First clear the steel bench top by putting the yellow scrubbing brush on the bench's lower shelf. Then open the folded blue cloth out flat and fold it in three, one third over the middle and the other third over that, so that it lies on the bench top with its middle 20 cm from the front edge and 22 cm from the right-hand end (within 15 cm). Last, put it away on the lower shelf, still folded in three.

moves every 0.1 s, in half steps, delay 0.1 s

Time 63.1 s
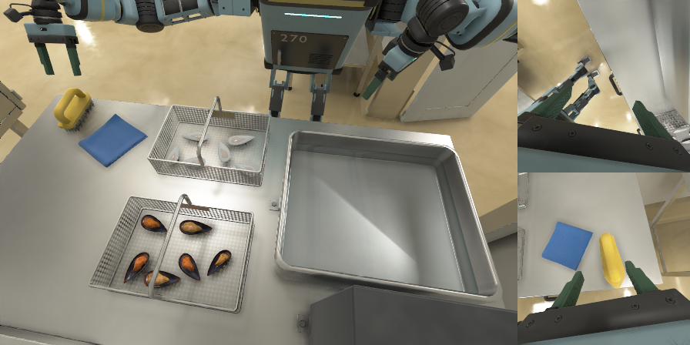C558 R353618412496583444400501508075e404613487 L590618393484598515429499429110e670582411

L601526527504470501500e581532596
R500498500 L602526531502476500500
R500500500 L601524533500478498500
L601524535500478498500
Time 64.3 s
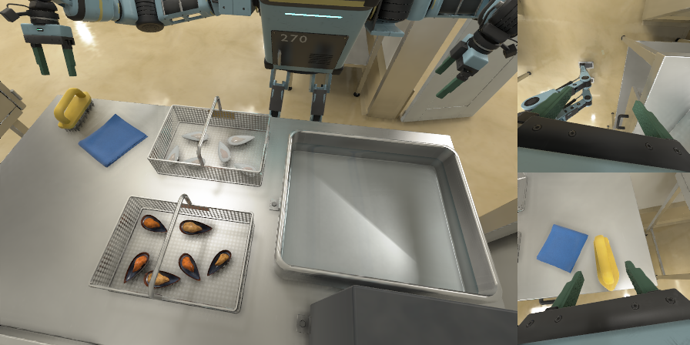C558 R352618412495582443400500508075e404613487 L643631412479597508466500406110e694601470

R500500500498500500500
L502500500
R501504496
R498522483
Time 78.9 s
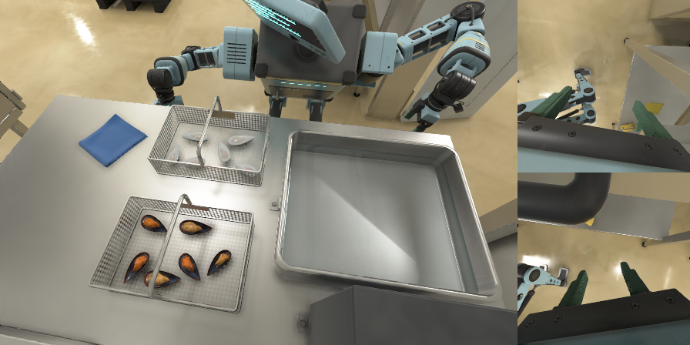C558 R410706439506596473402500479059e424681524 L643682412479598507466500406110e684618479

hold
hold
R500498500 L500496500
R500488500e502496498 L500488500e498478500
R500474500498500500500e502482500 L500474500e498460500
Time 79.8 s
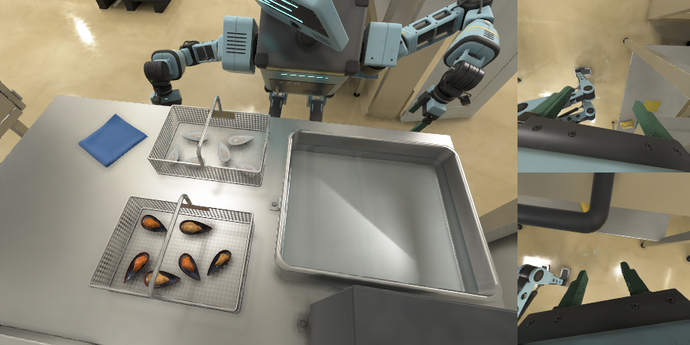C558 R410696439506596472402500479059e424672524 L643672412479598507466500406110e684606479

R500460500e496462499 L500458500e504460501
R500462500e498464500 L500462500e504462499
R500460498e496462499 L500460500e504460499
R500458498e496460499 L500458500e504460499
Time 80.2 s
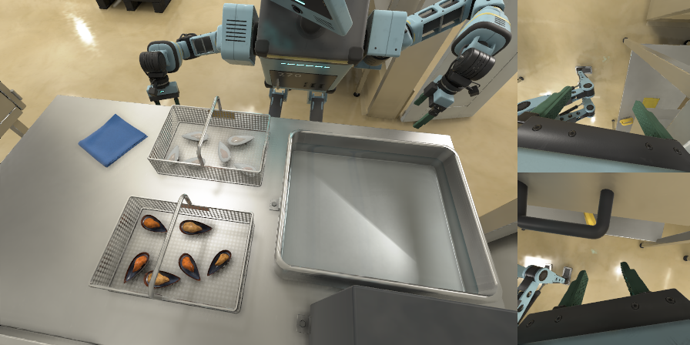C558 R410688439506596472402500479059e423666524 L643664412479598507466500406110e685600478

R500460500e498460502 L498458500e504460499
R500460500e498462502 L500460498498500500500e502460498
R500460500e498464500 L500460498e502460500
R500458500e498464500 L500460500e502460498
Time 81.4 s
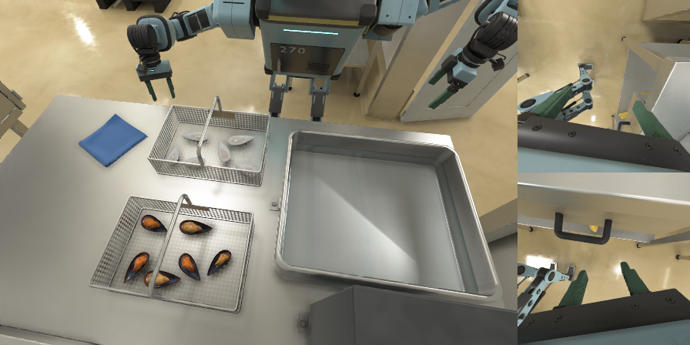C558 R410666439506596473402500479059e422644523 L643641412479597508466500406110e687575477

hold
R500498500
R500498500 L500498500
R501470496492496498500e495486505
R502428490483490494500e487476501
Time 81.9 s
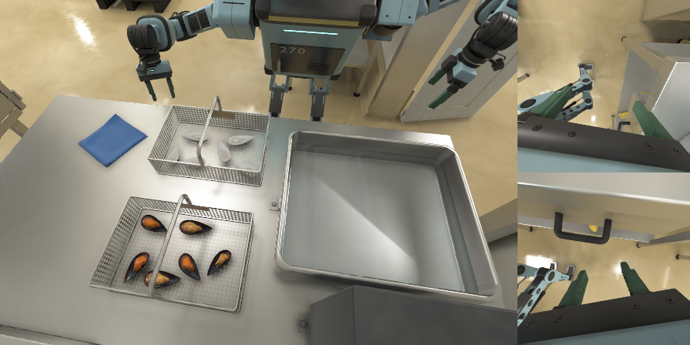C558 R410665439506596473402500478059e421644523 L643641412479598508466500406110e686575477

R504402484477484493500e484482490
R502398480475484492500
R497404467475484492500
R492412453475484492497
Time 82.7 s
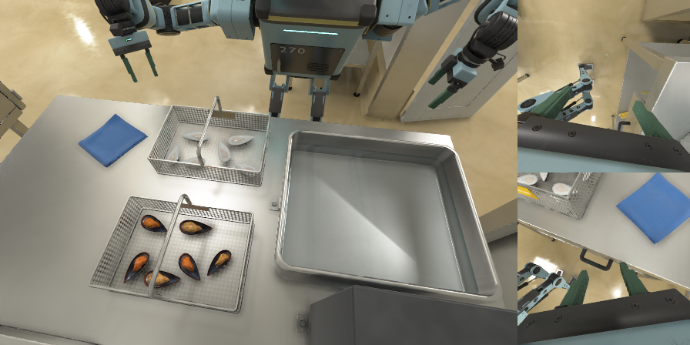C558 R408632424520588456411498455056e410631511 L643641412479598507466500406110e686575477

R482484445521478517500
R479486440521478517497
R476488435521478517500
R475488431521478517497
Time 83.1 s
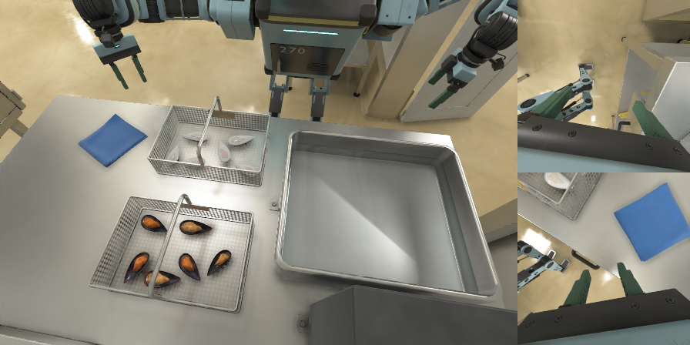C558 R404628412515595474420496440048e403612497 L643641412479598507466500406110e686575477

R475490431519480517500
R473490428519480517500
R471490430521478517500e520428402
R473488430521478517500e528440396
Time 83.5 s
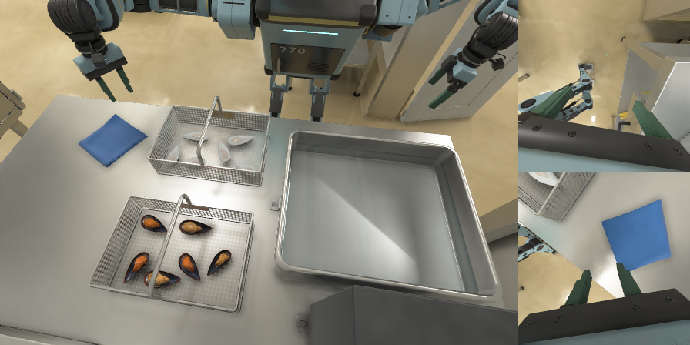C558 R398625395505600493433498426045e404589473 L643641412479598507466500406110e686575477

R481492449514484511500
R493496478505492505497
R496500499
hold
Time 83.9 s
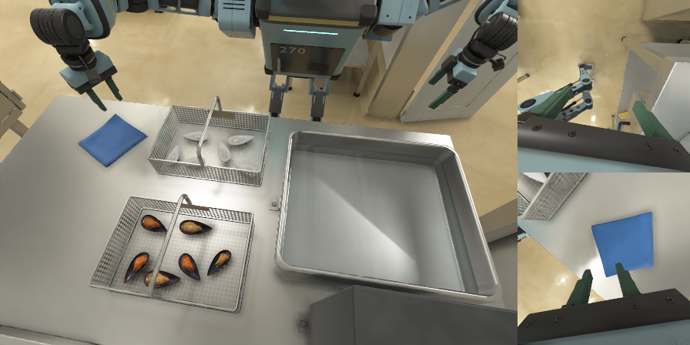C558 R396624388500600500439500421042e408584463 L643641412479598507466500406110e686575477

R500500500
hold
R500500500
hold
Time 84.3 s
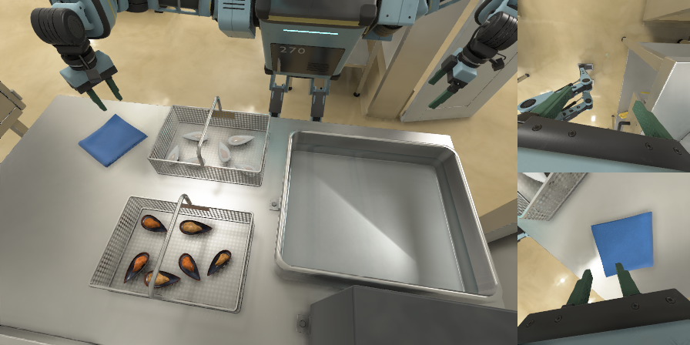C558 R396624388500600500439500421042e408584463 L643641412479598507466500406110e686575477

hold
R500530498
R502558498
R502572498
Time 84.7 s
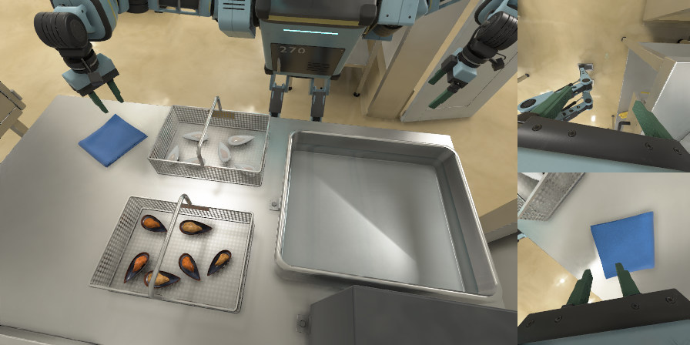C558 R396630388500600500439500421042e407586464 L643641412479598507466500406110e686575477

R502568498500498500500
R502562498
R502556498
R502544498
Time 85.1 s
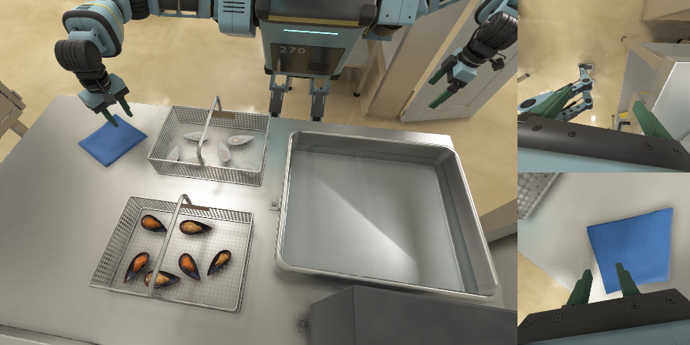C558 R396643388500600500439500421042e406589464 L643641412479598507466500406110e686575477

R500532500
R500526500
R500524500
R500516500
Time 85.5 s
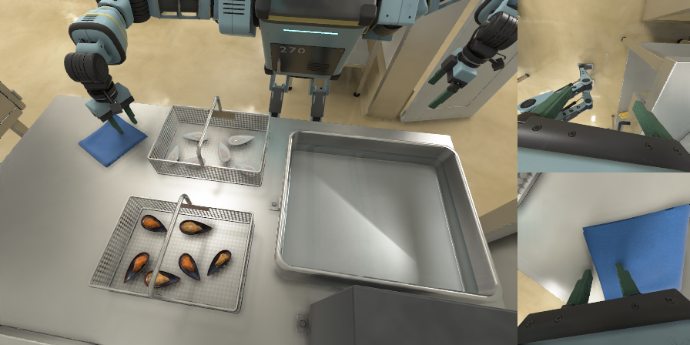C558 R396650387500600499439500421042e406591464 L643641412479598507466500406110e686575477

hold
hold
R500504502
R500498502502498498491
R497498497
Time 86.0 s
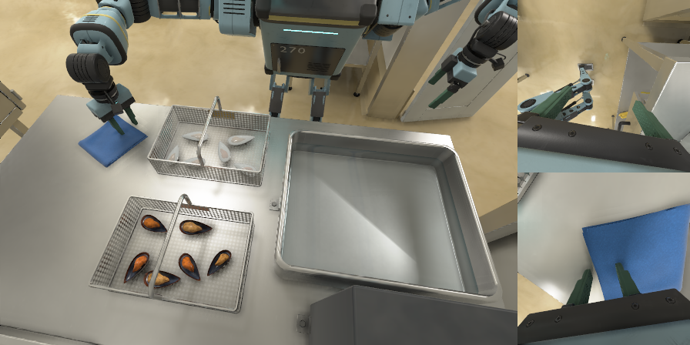C558 R396650387500600499439499421042e406591465 L643641412479598507466500406110e686575477

R494498492500500500490
R494500490
R494500490500500500490
R494500492
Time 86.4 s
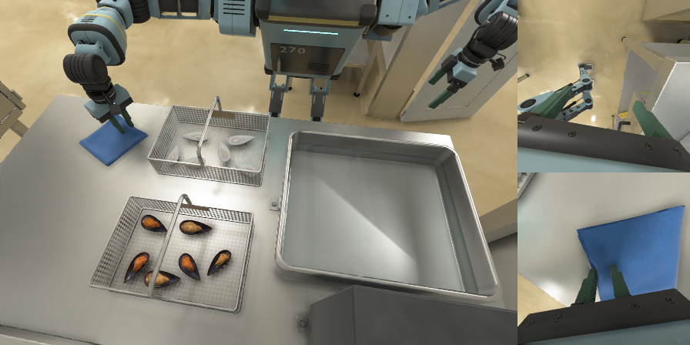C558 R395649386500600499440499420024e406591463 L643641412479598507466500406110e686575477

R494500492
hold
hold
hold
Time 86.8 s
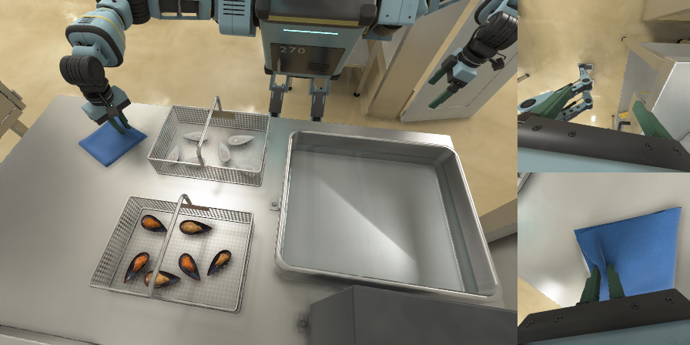C558 R394649385500600499440500420014e407591461 L643641412479598507466500406110e686575477

R495498495500500500493
R494498492500500500493
R495500493
R498500498
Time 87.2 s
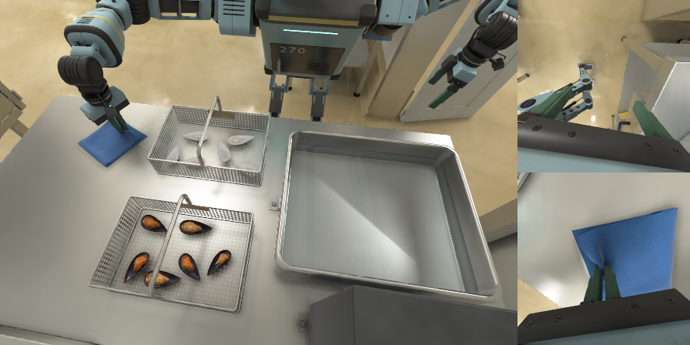C558 R394649384500600499440500420006e407590460 L643641412479598507466500406110e686575477

R500494500
R500490500
hold
hold
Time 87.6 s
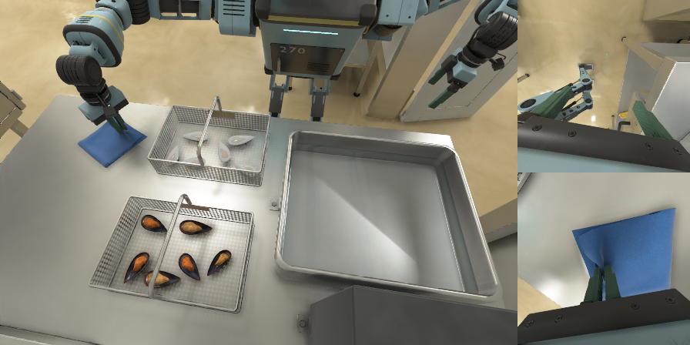C558 R393648384500600499440500420006e407590460 L643641412479598507466500406110e686575477

hold
R512498521500484500500
R521498544500468500500
R525496555500462500500
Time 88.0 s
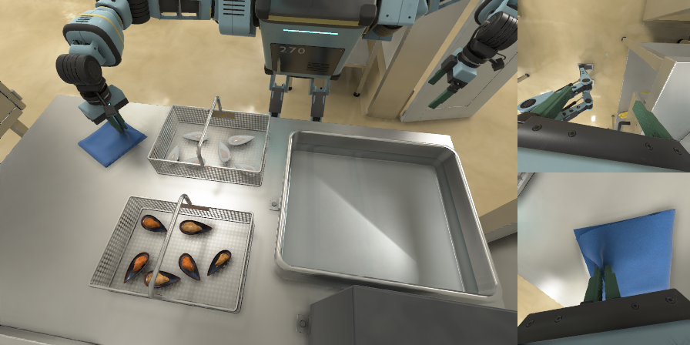C558 R394648385500600499443500418006e407590462 L643641412479598508466500406110e686575477

R525498553500462500500
R527498551500462500500
R525498551500462498500
R525496553502462498500
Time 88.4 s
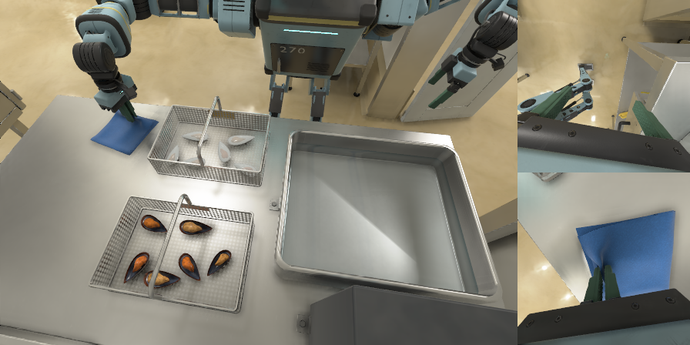C558 R400647396499600499468499405006e403594474 L643641412479597508466500406110e686575477

R524498548502466500495
R516498528500478500500
R506500510
hold
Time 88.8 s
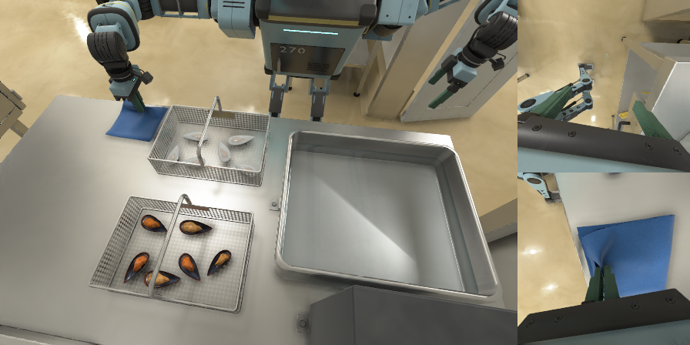C558 R404647406500600499491499400004e402600483 L643641412479598507466500406110e686575477

hold
hold
hold
R496482481513508499500e504476456
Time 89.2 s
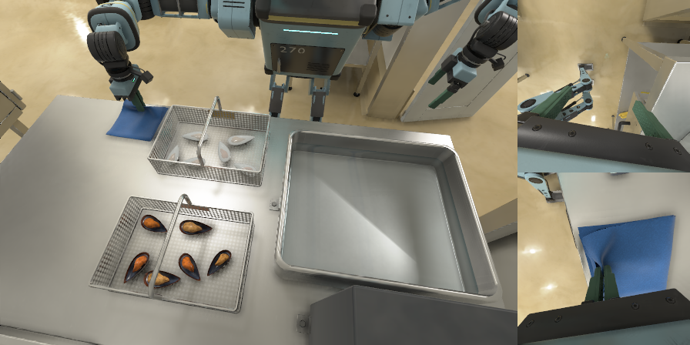C558 R404647406500600500492500400004e402600483 L643641412479598507466500406110e686575477

R491464457525514497500
R490462436530510496500
R488470428525504497500
R487478421
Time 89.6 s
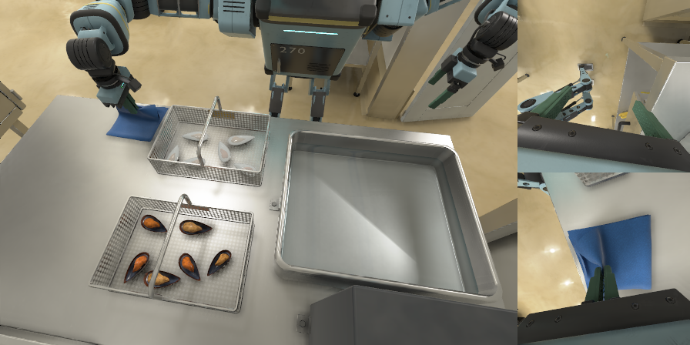C558 R402640396503599516485517402004e405591468 L643641412479598507466500406110e686575477

R486486417498500502500
R485492413481500504500
R485496413468500507500
R485498421461500508500
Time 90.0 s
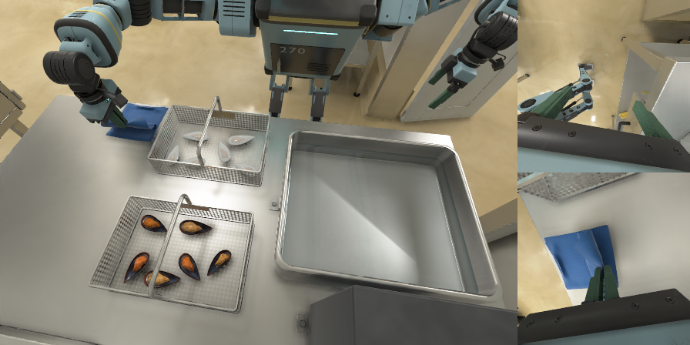C558 R400638378502599512485512402004e413585448 L643641412479598507466500406110e686575477

R488502428462500506500
R487506429462500506500
R486510427461500508500
R486514427461500508500
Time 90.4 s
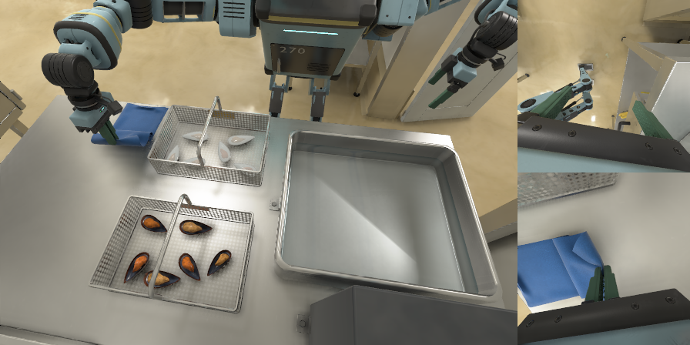C558 R397639360497598482485481403004e414587446 L643641412479598507466500406110e686575477

R488520428462500506500
R487532431462500506500
R487542438464500506521
R492528461477500503500
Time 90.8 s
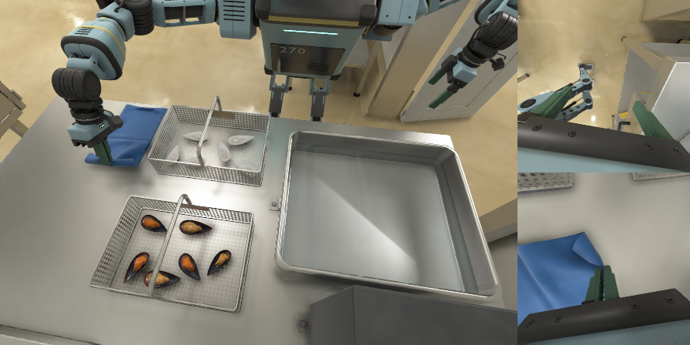C558 R395644347494591460486459410004e414590445 L643641412479598507466500406110e686575477

R497506487
hold
R500492500
R499474487
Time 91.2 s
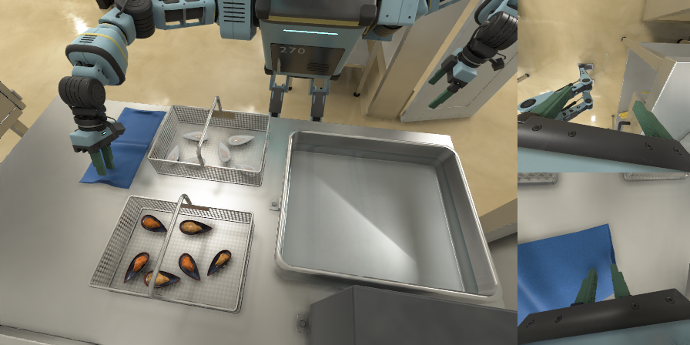C558 R395646344493588454487453413025e413592445 L643641412479598507466500406110e686575477

R499452479500502500500
R505452489500512498500
R507466504503522495500
R511478517506530491500
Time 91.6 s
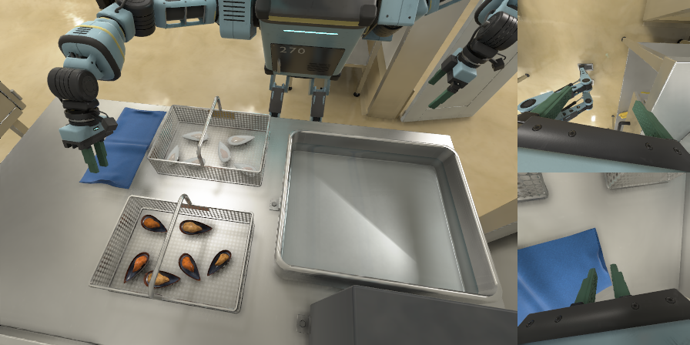C558 R395637341491589454481454413025e415589442 L643641412479598507466500406110e686575477

R512480521508534490500
R515482524508534490500e499490504
R517482526508534492503e499488506
R516484528507536489500
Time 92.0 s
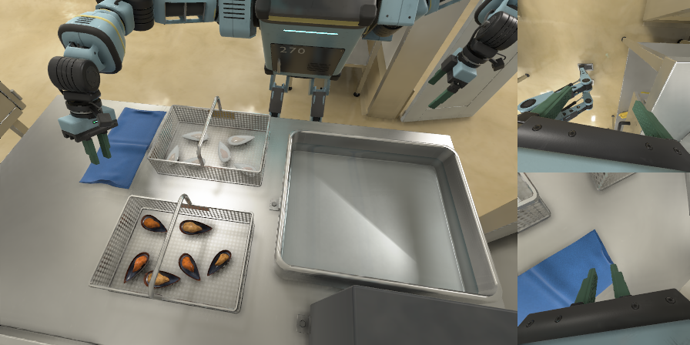C558 R398633346488592462457461419025e416586443 L643641412479598507466500406110e686575477

R516482528507536489500
R516484528508534490500
R519482527508534490500
R519480527508534490500
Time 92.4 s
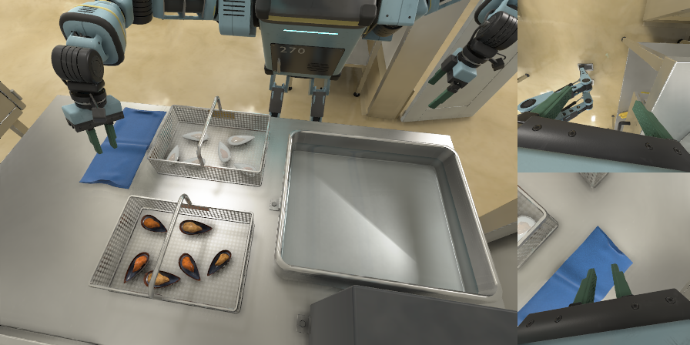C558 R401629352486594470434469431028e416582445 L643641412479598507466500406110e686575477

R518482529508534490500
R518482529506534491500
R519482527506534491500
R519482527508534490500
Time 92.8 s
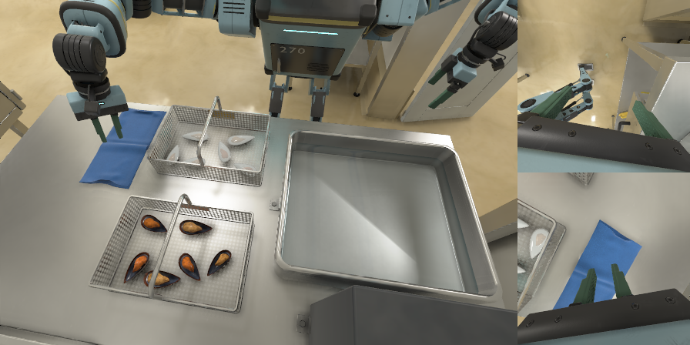C558 R405625358486597479417477449028e416579446 L643641412479598507466500406110e686575477

R519482527508536490503
R518482529508536490500
R518482529508534490500
R518482529507534489500
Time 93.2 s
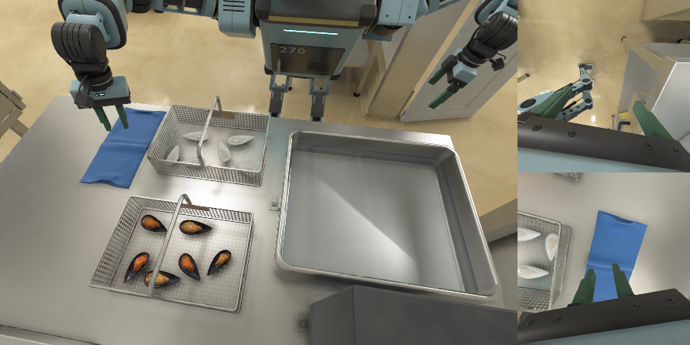C558 R410621365490599489404487475031e417576448 L643641412479598507466500406110e686575477

R521482527507534489500
R519482527508534490500
R521482527508534490500
R519482527508534490500
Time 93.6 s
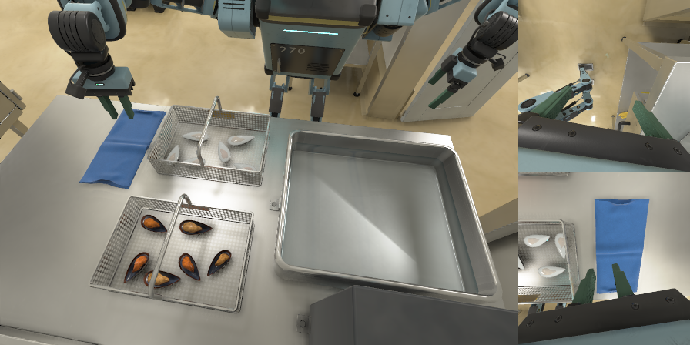C558 R413618370495600495400495496031e417574449 L643641412479598507466500406110e686575477

R519482527508532492500
R511488517505520495500
R503496505
hold
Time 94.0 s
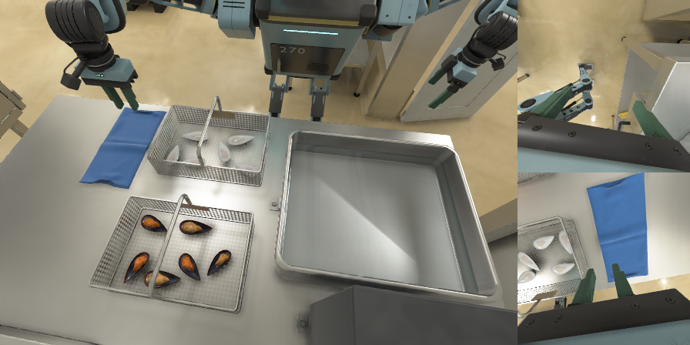C558 R416615374500600500401500515031e417572451 L643641412479598507466500406110e686575477

R500500498500500500500
hold
R502504500
R500530500
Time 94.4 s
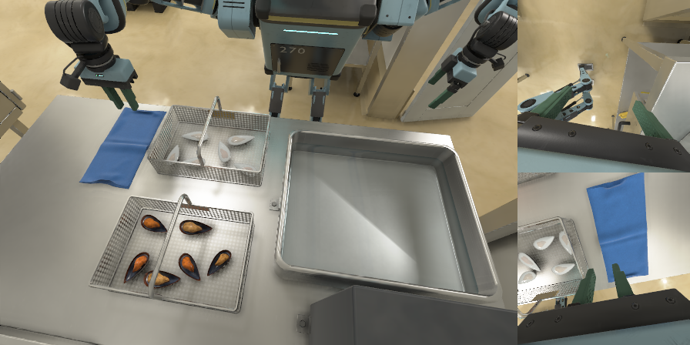C558 R417615374499600500401500515031e417572451 L643641412479598507466500406110e686575477

R498558498
R498572498e485532501
R498572498
R498570498498502498500
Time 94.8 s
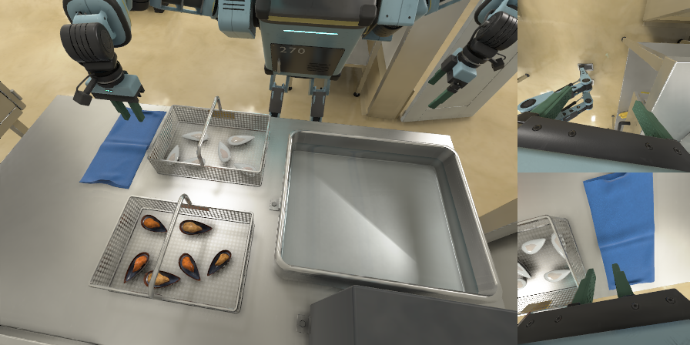C558 R416629374500600500401500515031e414578451 L643641412479598508466500406110e686575477

R499568496
R498570498
R500566498
R500552500
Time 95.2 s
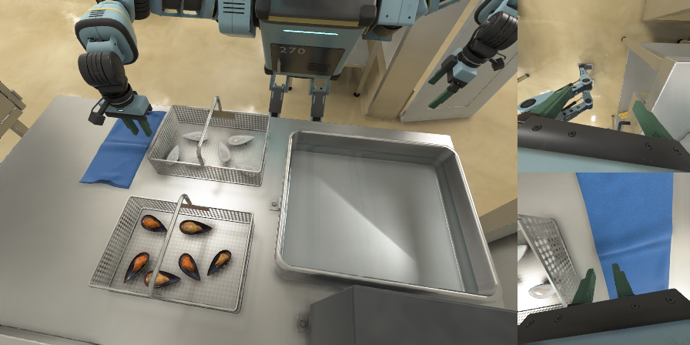C558 R416643373500600500401500516031e413583450 L643641412479598507466500406110e686575477

R500536500
R500526500
R500524500
R500516500
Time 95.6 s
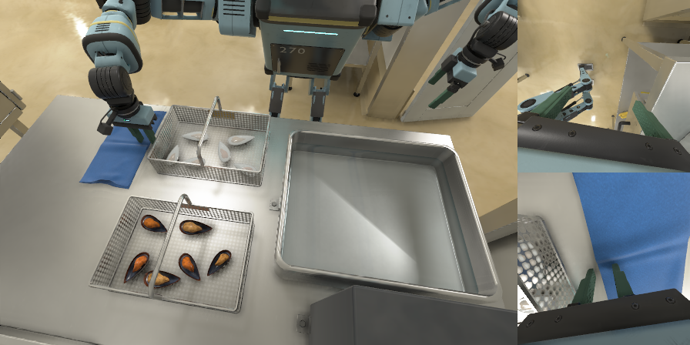C558 R416650373500600499401500516031e412585450 L643641412479598507466500406110e686575477

hold
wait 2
R500502500
R500498500500500500492
R496496501
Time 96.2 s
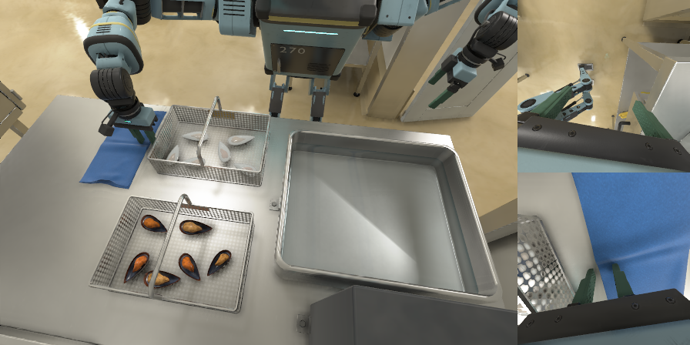C558 R416650373500600499401500516031e413585450 L643641412479598507466500406110e686575477

R491498502500500500486
R489498502
R489500502
hold
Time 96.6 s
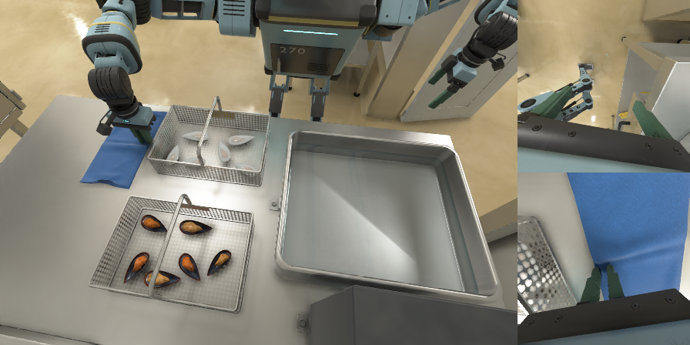C558 R415650373500600499401500516013e412585450 L643641412479598507466500406110e686575477

hold
hold
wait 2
R494498501500500500486
R489498502
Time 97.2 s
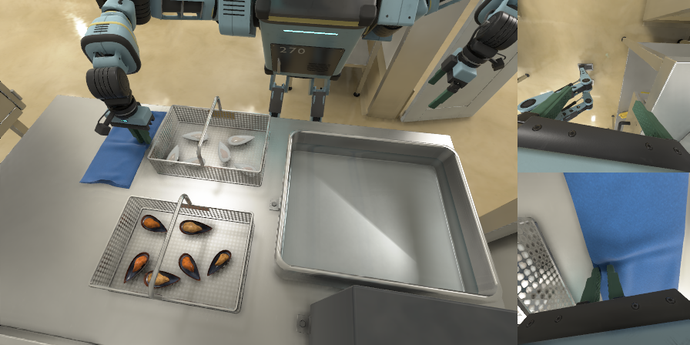C558 R413649373500600499401500516013e412585450 L643641412479598507466500406110e686575477

hold
R498500500
R500498500
R500494500
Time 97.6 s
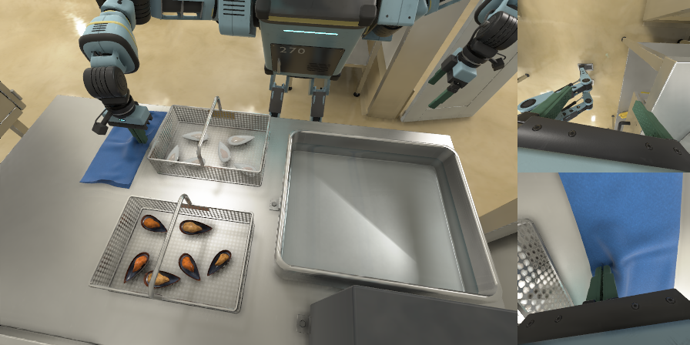C558 R412649373500600499401500516001e412585450 L643641412479598507466500406110e686575477

hold
hold
hold
R515498505
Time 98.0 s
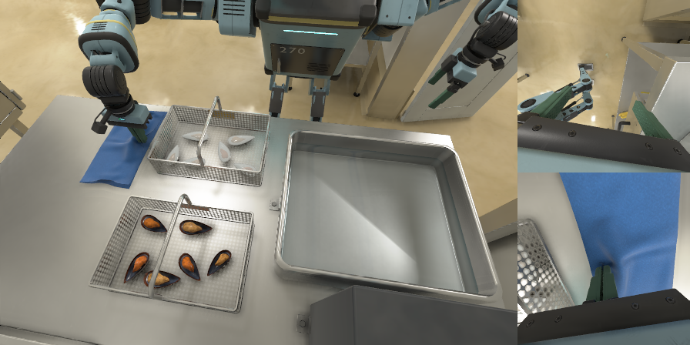C558 R412648373500600499401500516001e412585450 L643641412479598507466500406110e686575477

R532496513
R539494517500498500500
R535496516
R521498509
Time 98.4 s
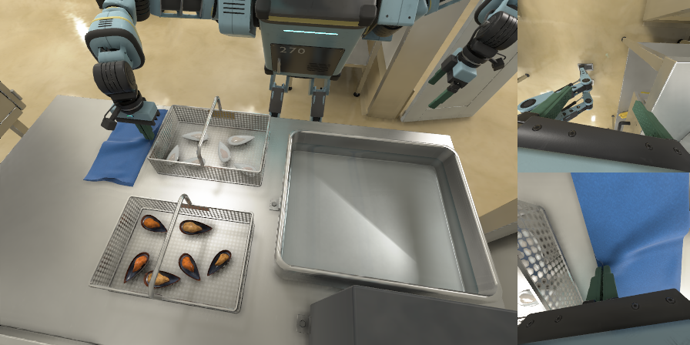C558 R419647376499600499401500515001e411584453 L643641412479598507466500406110e686575477

R507500504
hold
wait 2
R487496501499496485500
R475492503496494470500
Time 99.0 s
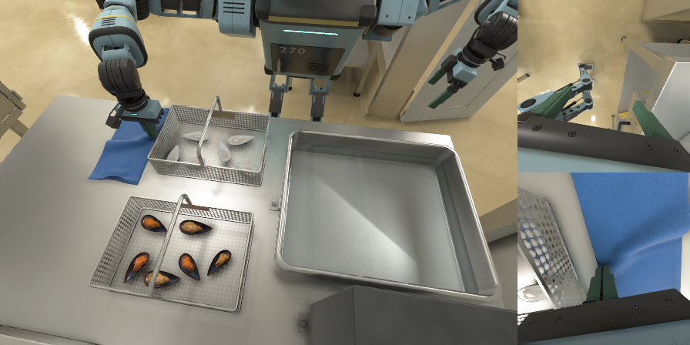C558 R420647377500600499401500515001e411584453 L643641412479598507466500406110e686575477

R465492502496494462500
R462492504496494462500
R458492505496496464500
R452494504495500466500
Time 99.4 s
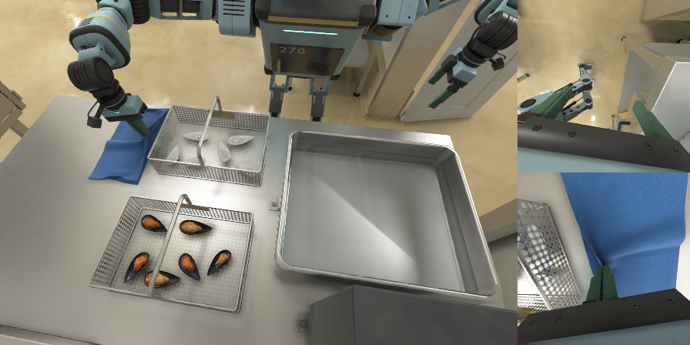C558 R413645378528596497404528510001e409589455 L643641412479598507466500406110e686575477

R443494506496500474500
R437496506497500485500
R435496506500500498500
R435498506502500509500
